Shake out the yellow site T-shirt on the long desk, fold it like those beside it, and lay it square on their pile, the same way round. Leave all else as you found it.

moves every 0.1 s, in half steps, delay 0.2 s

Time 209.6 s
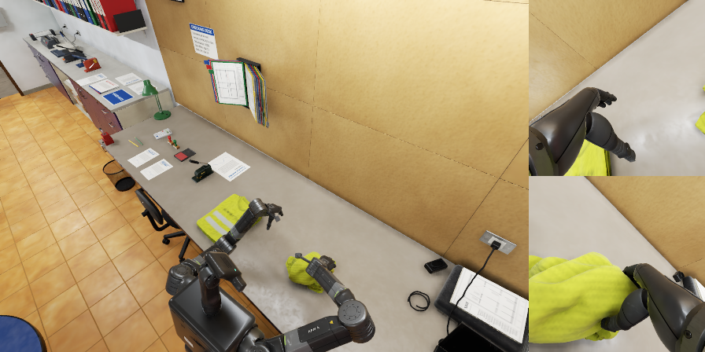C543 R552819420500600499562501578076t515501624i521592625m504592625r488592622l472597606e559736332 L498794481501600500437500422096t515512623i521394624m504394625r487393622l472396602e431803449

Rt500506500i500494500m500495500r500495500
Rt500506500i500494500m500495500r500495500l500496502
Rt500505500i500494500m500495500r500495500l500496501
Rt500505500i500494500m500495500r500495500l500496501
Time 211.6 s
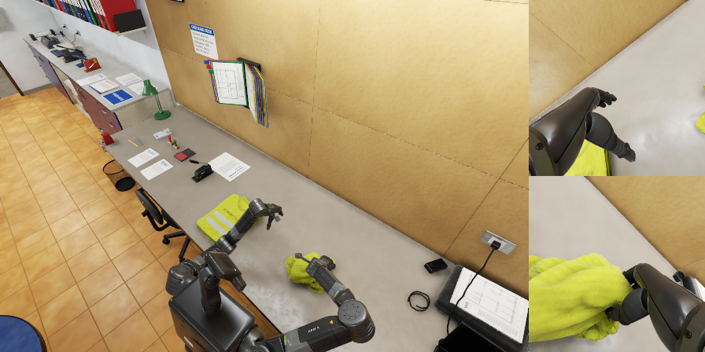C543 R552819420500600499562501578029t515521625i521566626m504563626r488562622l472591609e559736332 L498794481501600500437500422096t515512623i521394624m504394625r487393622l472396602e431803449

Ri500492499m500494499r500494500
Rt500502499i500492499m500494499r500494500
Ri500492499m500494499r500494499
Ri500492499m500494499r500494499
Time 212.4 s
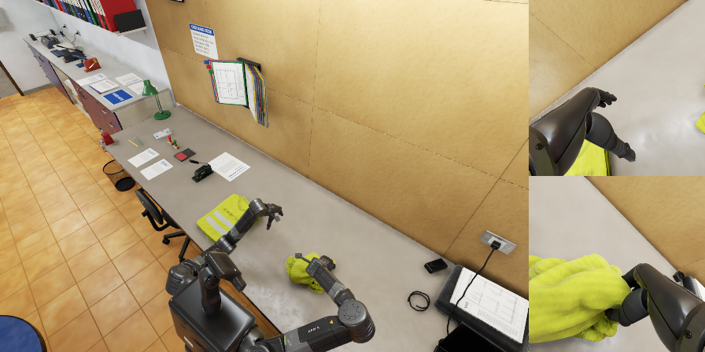C543 R552819420500600499562501578021t515518625i521555627m504552626r488549622l472591609e559736332 L498794481501600500437500422096t515512623i521394624m504394625r487393622l472396602e431803449

Rt502530493i498485494m501492496l500499500
Rt504544485i497479490m502489494l500498501
Rt505547482i497478489m502488493l500498501
Rt505545481i497478489m500488493l500497501
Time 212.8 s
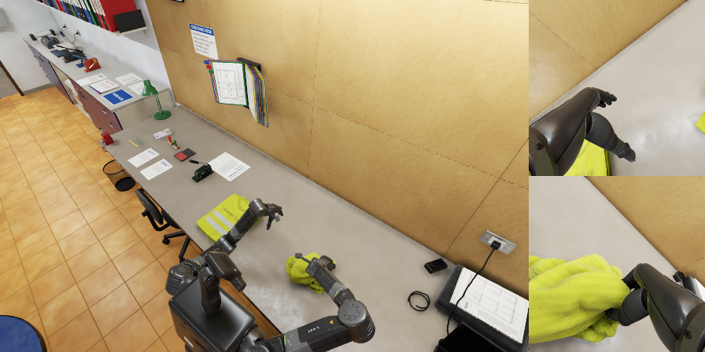C543 R552819420500600499562501578014t515520625i521549625m504549626r487548622l472590609e559736332 L498794481501600500437500422096t515512623i521394624m504394625r487393622l472396602e431803449

Rt504544481i497476488m499487493l501499500
Rt504545481i496475487
hold
Rt505545480
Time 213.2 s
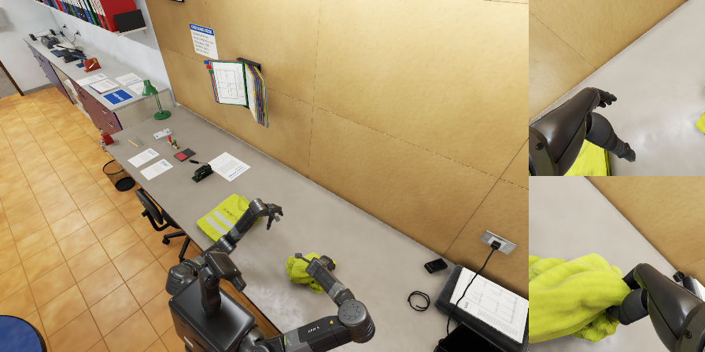C543 R552819420500600499562501579011t515524625i521551626m502549626r488548622l472586610e559736332 L498794481501600500437500422096t515512623i521394624m504394625r487393622l472396602e431803449

Rt505546480
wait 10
R498496498 L498496498
R498490498e497490503 L498488498e502492498
R498478498502500498500e489470505 L498476498e501480494
R498464498e483452506 L498462498502500498500e497464488
R498452498e479440505 L495452497e495452485
R498442498e479436505 L495444497e497442484
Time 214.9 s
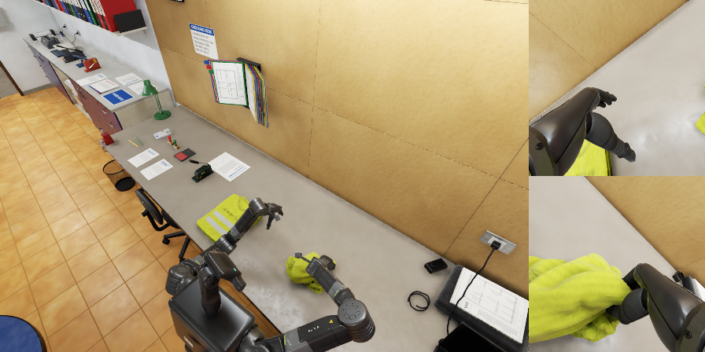C543 R552818420500600500562500579010t515524625i522551626m502549626r488547622l472585610e559734332 L498792481501600500437500422096t515512623i521394624m504394625r487393622l472396602e432802449

R498436498e478432503 L498438498e501436485
R498440500e480436502 L500442500e499438488
R500448500e484444502 L500448500e497444488
R498456500e488454503 L498458498e495450489
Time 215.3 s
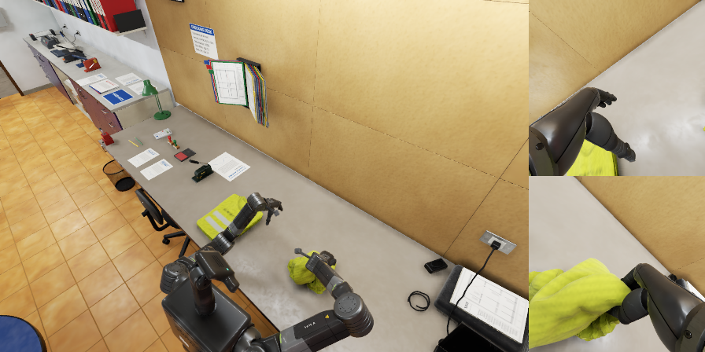C543 R552807420501600500562500579010t515524625i522551626m502549626r488547622l472586610e554721332 L498782481502600500437501422096t515512623i521394624m504394625r487393622l472396602e431791446

R498456498e491460498 L498456498e495450489
R498452498e495462497 L498454498e495450489
R498450498e495462497 L498452500e498448490
R500454498e495462497 L498456500e498450490
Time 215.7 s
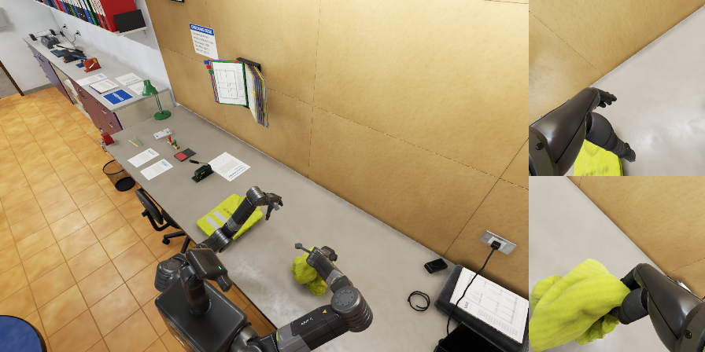C543 R552798420501600500562500579010t515524625i522551626m502549626r488547622l472586610e552711333 L498772481501600500437501422096t515512623i521394624m504394625r487393622l472396602e430780444

R498454500e496464499 L498456500e498450490
R498454500e498462498 L498456498e498450490
R498452498e498462498 L498454498e498448490
R498450498e498458498 L498452498e500446492
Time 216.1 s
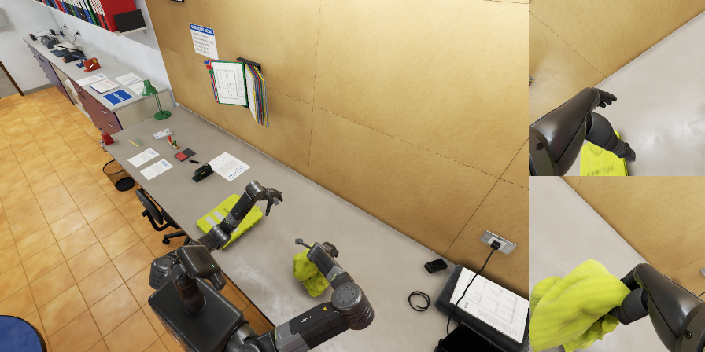C543 R553789420501600500562500579010t515524625i522551626m502549626r488547622l472586610e551703332 L498764481501600500437501422096t515512623i521394624m504394625r487393622l472396602e430770442

R498450498e498458498 L498450500500500500500e501446494
R498452500e498460500 L498454500e501450494
R498454500e498460500 L498456500e501452494
R498454500e498460500 L498456498e501452494
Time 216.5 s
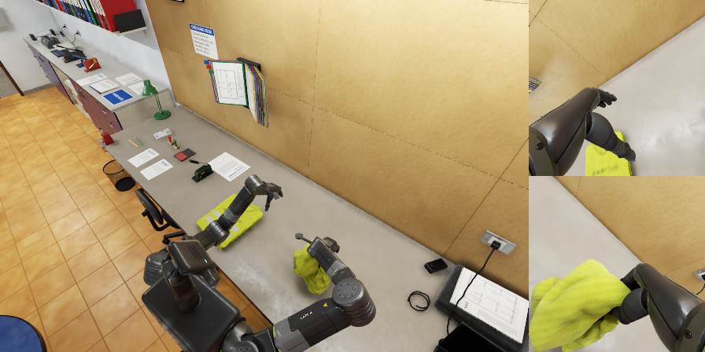C543 R552780420501600500562500579010t515524625i522551626m502549626r488548622l472586610e550695331 L498755481501600500437501422096t515512623i521394624m504394625r487393622l472396602e430760440

R498458498e498460502 L498460498e501456494
R498468498e501468504 L498470498e500464492
R498482498e501482504 L498482498
L498492498500500500500
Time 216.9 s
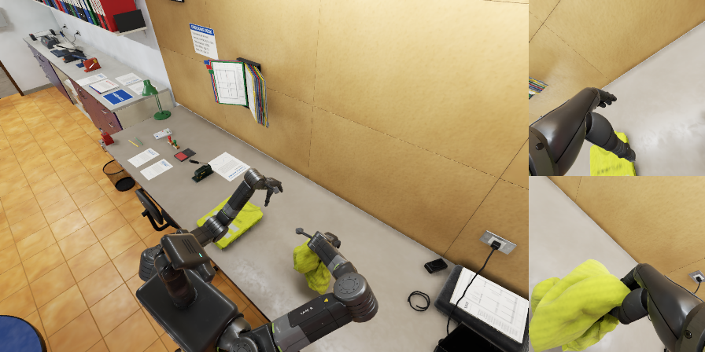C543 R553771420501600500562500579010t515524625i522551626m502549626r488548622l472586610e550687331 L498746481501600500437501422096t515512623i521394624m504394625r487393622l472396602e429751439

hold
hold
hold
hold
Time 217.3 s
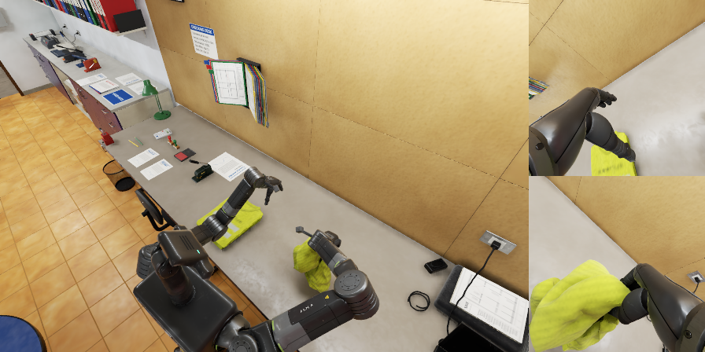C543 R553770420501600500562500579010t515524625i522551626m502549626r488548622l472586610e550685331 L498745481501600500437500422096t515512623i521394624m504394625r487393622l472396602e429748438

R498496498
hold
hold
hold
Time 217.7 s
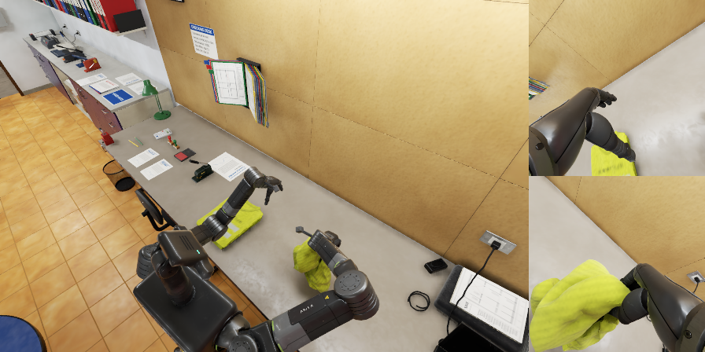C543 R553770420501600500562500579010t515524625i522551626m502549626r488548622l472586610e550684331 L498745481501600500437501422096t515512623i521394624m504394625r487393622l472396602e429748438

R496468499503500497500
R492438500509498494500
R488402503516498488500
R486386503521496485500 L496496499
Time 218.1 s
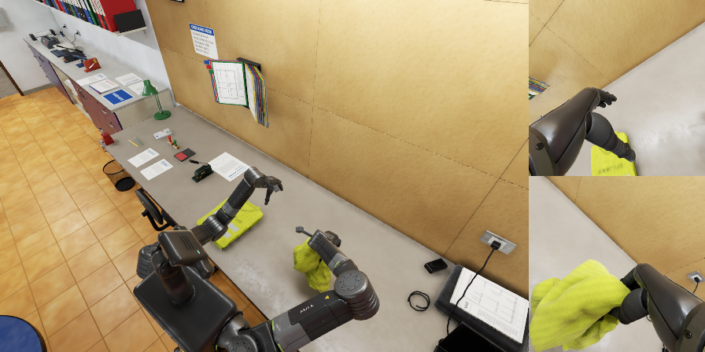C543 R553768420501600500562499579010t515524625i522551626m502549626r487548622l472587610e550684331 L498745481501600500437501422096t515512623i521394624m504394625r487393622l472396602e429748438

R486376503523496483500
R485378499523496485500
R483380498523496485500e492470455
R481382496523496483500
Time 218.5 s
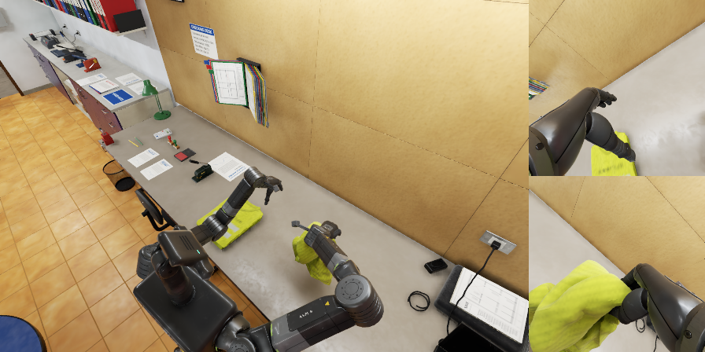C543 R551748421510599513559483579010t516525625i522551626m502549626r487548622l472587610e548675323 L498744481501600500437501422096t515512623i521394624m504394625r487393622l472396602e429748438

R480380500525496482500
R479378505525496482500
R480376504525496482500
R486380501523496483500m504486492
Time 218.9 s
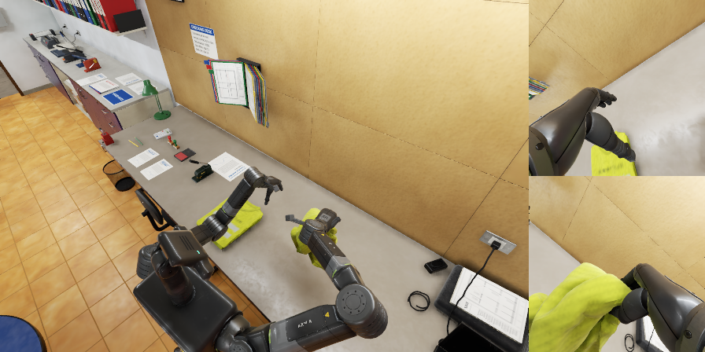C543 R548725422521593529554464576010t516525625i522552626m502550627r487548622l472587610e546669314 L498745481501600500437501422096t515512623i521394624m504394625r487393622l472396602e429748438

R491398498519498485500
R493422497514498491500
R496456499509498494500
R498482498
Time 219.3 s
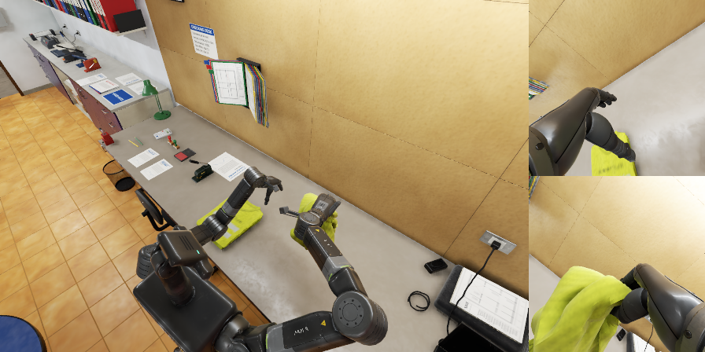C543 R546702423530585543547447571010t516526625i522552626m502550627r487548622l472587610e543663309 L498744481501600500437501422096t515512623i521394624m504394625r487393622l472396602e429748438

hold
hold
hold
hold
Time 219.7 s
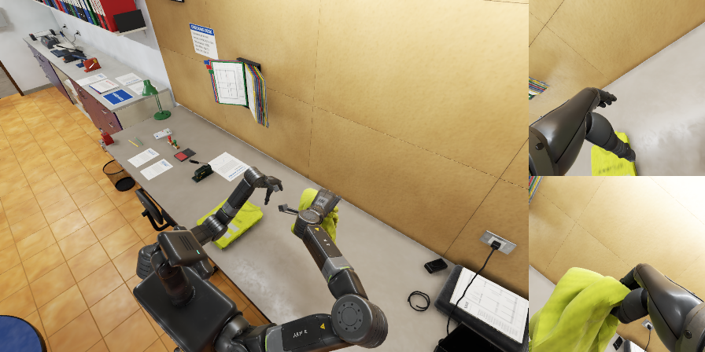C543 R546697423531583547545444569010t516526625i522552626m502550627r487548622l472587610e542662307 L498745481501600500437501422096t515512623i521394624m504394625r487393622l472396602e429748438

hold
R496496499
hold
R496496499
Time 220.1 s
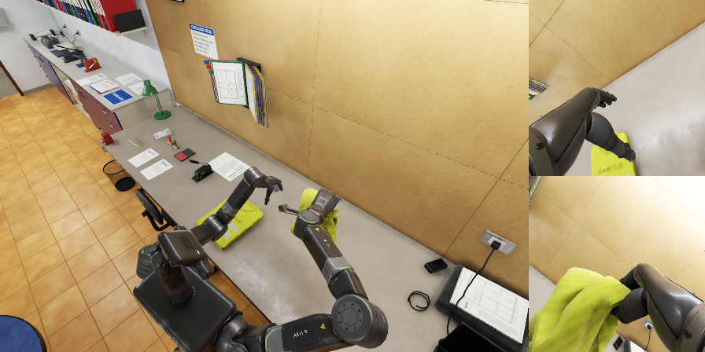C543 R546697423531583547545444569010t516526625i522552626m502550627r487548622l472587610e542662307 L498744481501600500437501422096t515512623i521394624m504394625r487393622l472396602e429748438

hold
hold
R498516498e509514504
R499614496e537556520
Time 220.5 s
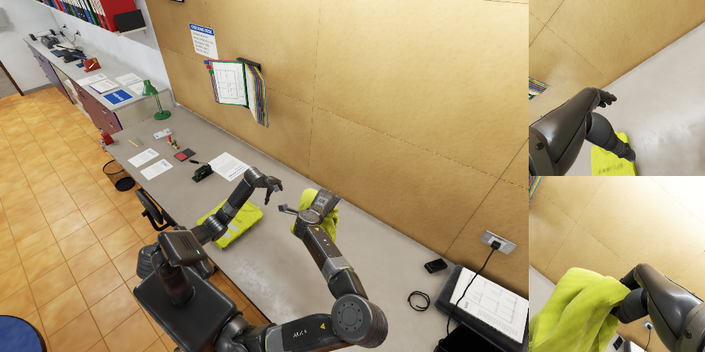C543 R546697423531583547545444569010t516526625i522552626m502550627r487548622l472587610e542662307 L498745481501600500437501422096t515512623i521394624m504394625r487393622l472396602e429748438

R502726491e563608543
R500726490
R496622493
R498452500
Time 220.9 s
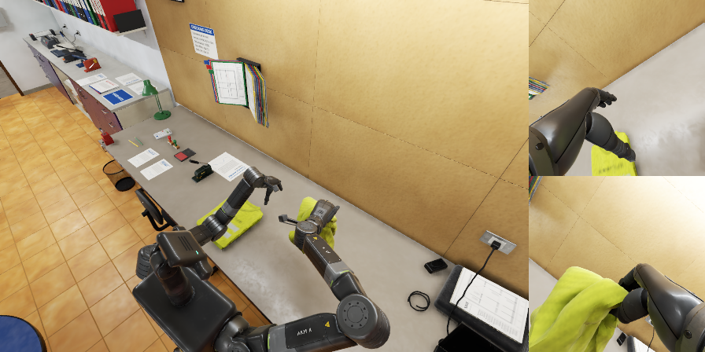C543 R546717422532583546545444569010t516526625i522552626m502550627r487548622l472587610e548672311 L498744481501600500437501422096t515512623i521394624m504394625r487393622l472396602e429748438

R497308505
R493254506e439390454
R488334501e457432473
R494482501500500500500e497496503
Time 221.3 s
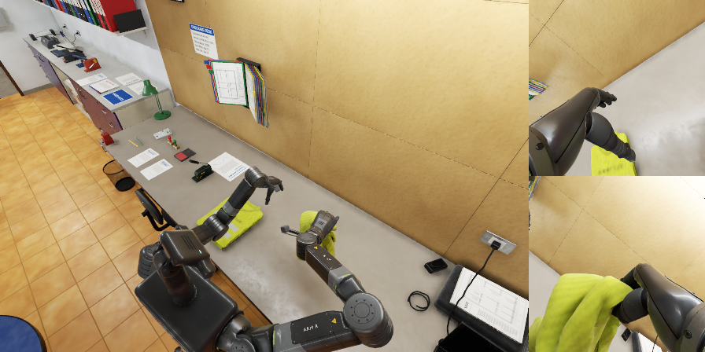C543 R548719423531583547546444569010t516526625i522552626m502550627r487548622l472587610e549672310 L499745481501600500437501422096t515512623i521394624m504394625r487393622l472396602e429748438

R502644508e538560541
R498740511e558606569
R491694506e544590558
R490574500e517542523
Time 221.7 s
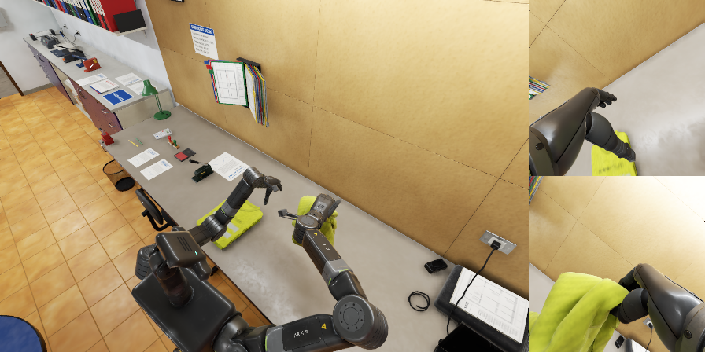C543 R546708423532583547545444569010t516526625i522552626m502550627r487548622l472587610e546668310 L497744481501600500437501422096t515512623i521394624m504394625r487393622l472396602e429748438

R493400495
R494276493
R492272493
R491372496
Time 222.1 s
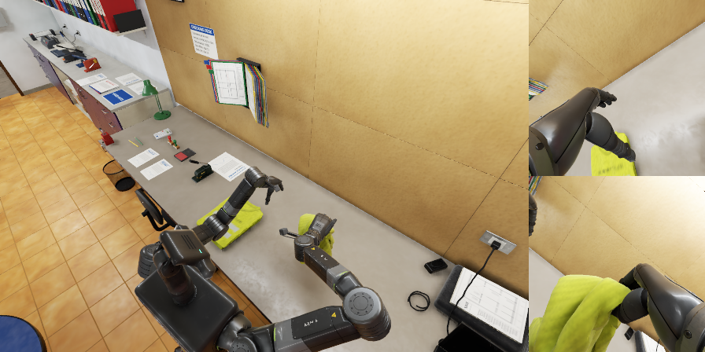C543 R547728424531583547546444569010t516526625i522552626m502550627r487548622l472587610e550676315 L499745481501600500437500422096t515512623i521394624m504394625r487393622l472396602e429748438

R501544504e514522515
R511688512e552588552
R508730508e559610561
R500648502
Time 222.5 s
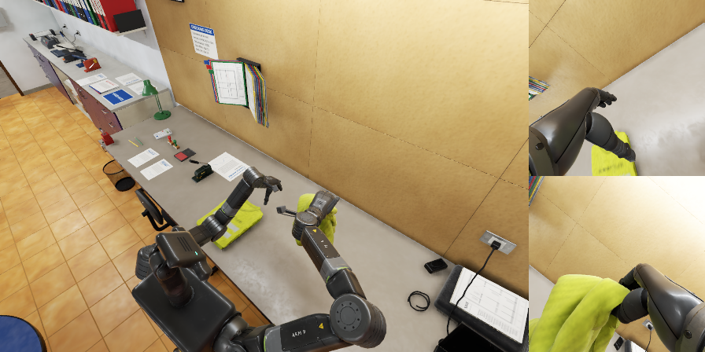C543 R545701423532582547545443569010t516526625i522552626m502550627r487548622l472587610e543664309 L497744481501600500437501422096t515512623i521394624m504394625r487393622l472396602e429748438

R495492495
R494336491
R494262489e444394441
R492320492e456426460
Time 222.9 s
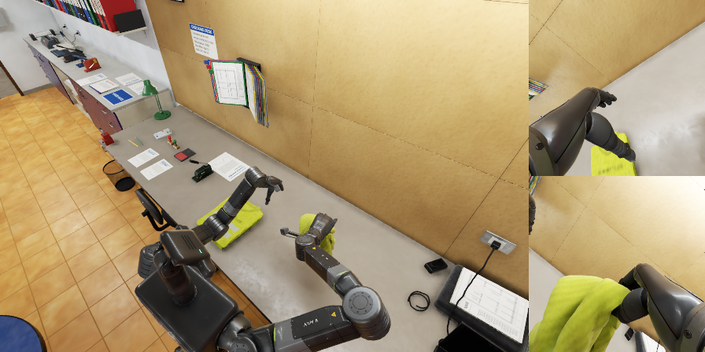C543 R547730425531583547546444569010t516526625i522552626m502550627r487548622l472587610e551677316 L499745482501600500437500422096t515512623i521394624m504394625r487393622l472396602e430748438

R495426497
hold
hold
R500498500
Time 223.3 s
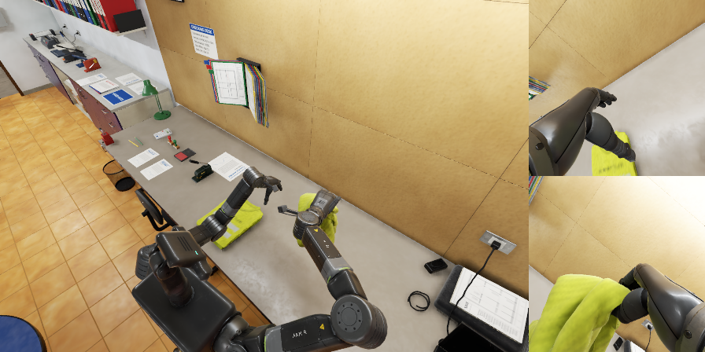C543 R546697423531582547545443569010t516526625i522552626m502550627r487548622l472587610e543663308 L497744481501600500437501422096t515512623i521394624m504394625r487393622l472396602e429748438

hold
hold
hold
hold
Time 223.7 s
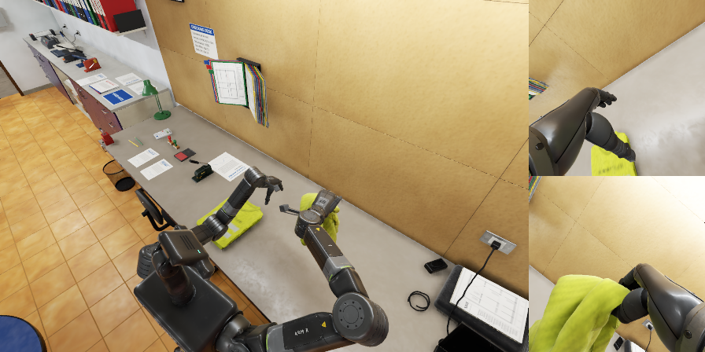C543 R547698424531583547545444569010t516526625i522552626m502550627r487548622l472587610e543663308 L498745481501600500437501422096t515512623i521394624m504394625r487393622l472396602e429748438

hold
hold
hold
hold
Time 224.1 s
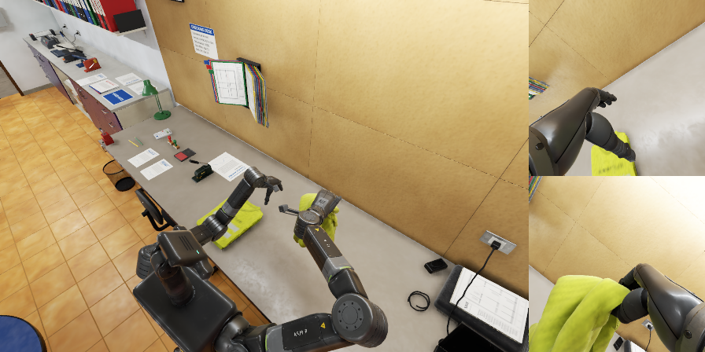C543 R547698424531583547545444569010t516526625i522552626m502550627r487548622l472587610e543663308 L498745481501600500437501422096t515512623i521394624m504394625r487393622l472396602e429748438

R495496497
hold
hold
hold
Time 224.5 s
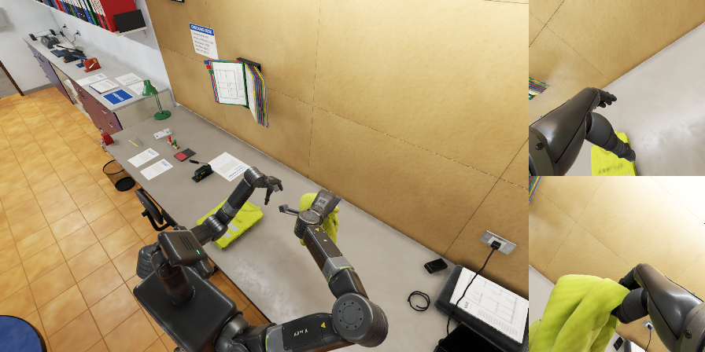C543 R547698424531583547545444569010t516526625i522552626m502550627r487548622l472587610e543663308 L498744481501600500437501422096t515512623i521394624m504394625r487393622l472396602e429748438

hold
hold
hold
hold
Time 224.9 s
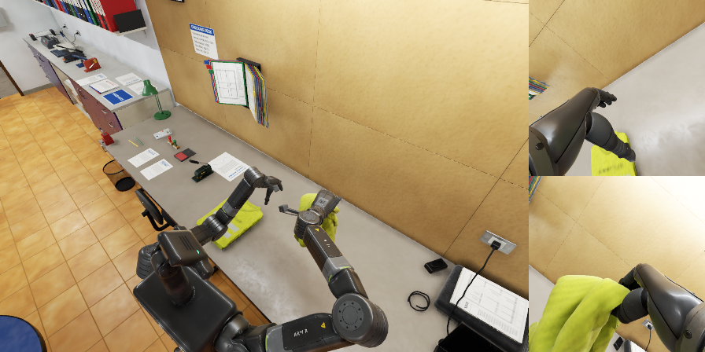C543 R547698424531583547545444569010t516526625i522552626m502550627r487548622l472587610e543663308 L498745481501600500437501422096t515512623i521394624m504394625r487393622l472396602e429748438

hold
hold
hold
hold
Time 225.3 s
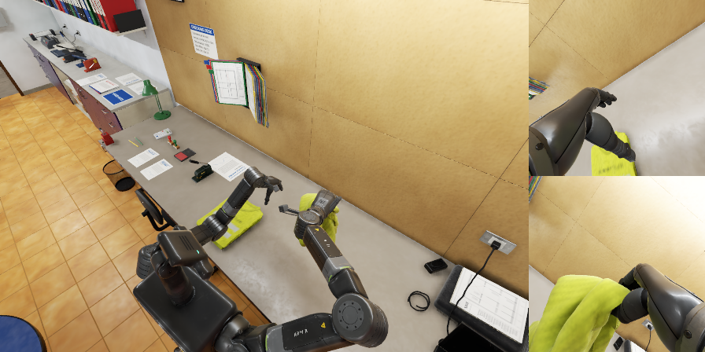C543 R547698424531583547545444569010t516526625i522552626m502550627r487548622l472587610e543663308 L498744481501600500437501422096t515512623i521394624m504394625r487393622l472396602e429748438

hold
hold
hold
hold
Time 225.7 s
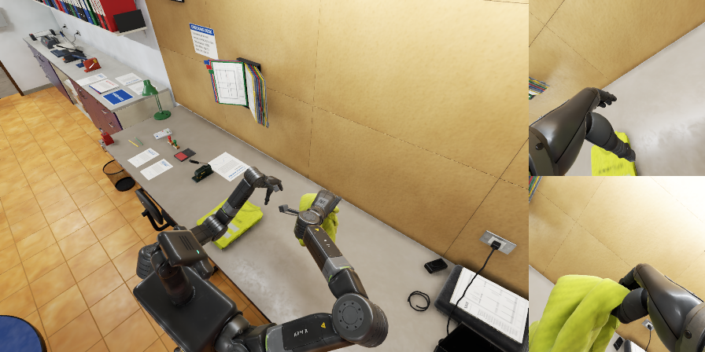C543 R547698424531583547545444569010t516526625i522552626m502550627r487548622l472587610e543663308 L498744481501600500437501422096t515512623i521394624m504394625r487393622l472396602e429748438

hold
hold
hold
hold
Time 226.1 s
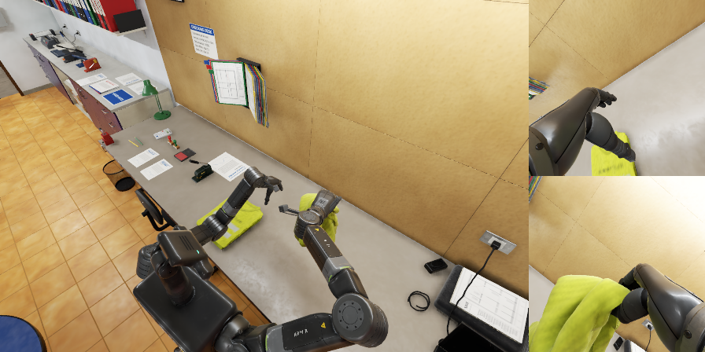C543 R547698424531583547545444569010t516526625i522552626m502550627r487548622l472587610e543663308 L498744481501600500437501422096t515512623i521394624m504394625r487393622l472396602e429748438

hold
hold
L495502495496498493500e488508503
L492508490490496484500e473518508
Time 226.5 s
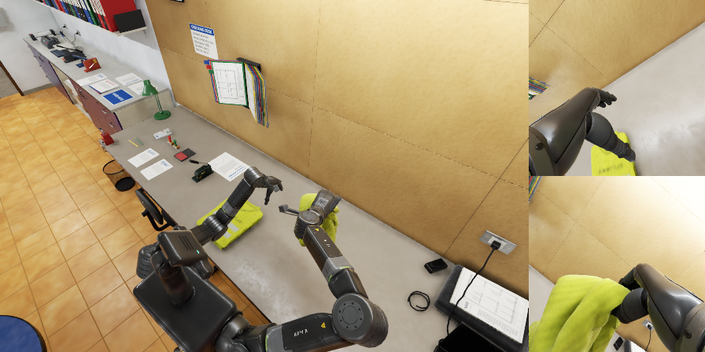C543 R547698424531583547545444569010t516526625i522552626m502550627r487548622l472587610e543663308 L498744481501600500437501422096t515512623i521394624m504394625r487393622l472396602e429748438

L486516485484494475500e455530510
L483520479481494467500e443536509
L481520478478494464500e439542501
L479520478478494464500
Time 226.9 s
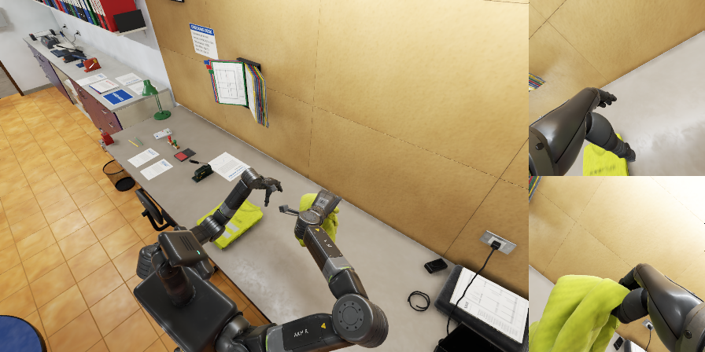C543 R547698423531583547545444569010t516526625i522552626m502550627r487548622l472587610e543663308 L498746479510599495439502421096t515512623i521394624m504394625r487393622l472396602e425751439

L481520480478494464500
L483520479478492464500
L482520475478492464500
L482522475478494464500
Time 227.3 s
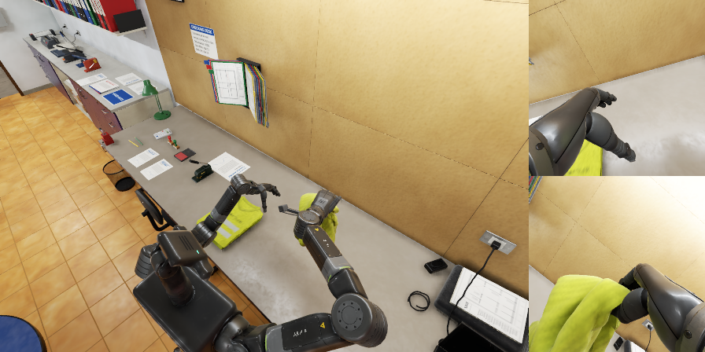C543 R546698424531583547545444569010t516526625i522552626m502550627r487548622l472587610e543663308 L495750475534592482444505418096t515512623i521394624m504394625r487393622l472396602e414761437

L482524475478494464500
L485524477478492464500e461552451
L485526477478492464500e451548454
L483526479480492464500e452544449
